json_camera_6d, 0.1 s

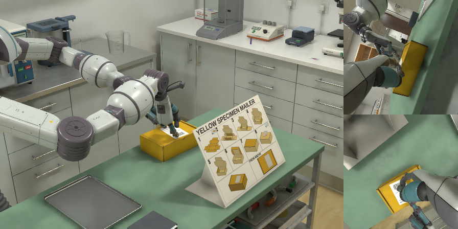R 15 10 2043, 34 12 93, -15 99 -7, 0, tips 44 96 117, 40 135 150, 7 50 81. L -48 33 2190, 69 66 28, -31 -8 95, 0, tips 44 -96 117, 37 -137 149, 7 -50 80. Base. Camera 1905, -2 -91 -42
{"right": {"position": [0.015, 0.010, 2.043], "rotation": [0.927, 0.119, -0.355, -0.152, 0.986, -0.069], "gripper": 0.000, "thumb": [0.044, 0.096, 0.117], "index": [0.040, 0.135, 0.150], "middle": [0.007, 0.050, 0.081]}, "left": {"position": [-0.048, 0.033, 2.190], "rotation": [-0.651, 0.744, -0.152, -0.313, -0.080, 0.946], "gripper": 0.000, "thumb": [0.044, -0.096, 0.117], "index": [0.037, -0.137, 0.149], "middle": [0.007, -0.050, 0.080]}, "base": [0.000, 0.000, 0.000]}

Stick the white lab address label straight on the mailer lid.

{"right": {"position": [0.016, 0.016, 2.047], "rotation": [0.928, 0.132, -0.348, -0.158, 0.986, -0.047], "gripper": 0.000, "thumb": [0.044, 0.096, 0.117], "index": [0.041, 0.147, 0.145], "middle": [0.007, 0.050, 0.080]}, "left": {"position": [-0.051, 0.037, 2.190], "rotation": [-0.657, 0.741, -0.140, -0.311, -0.097, 0.945], "gripper": 0.000, "thumb": [0.045, -0.096, 0.118], "index": [0.041, -0.133, 0.151], "middle": [0.007, -0.050, 0.080]}, "base": [0.000, 0.000, 0.000]}
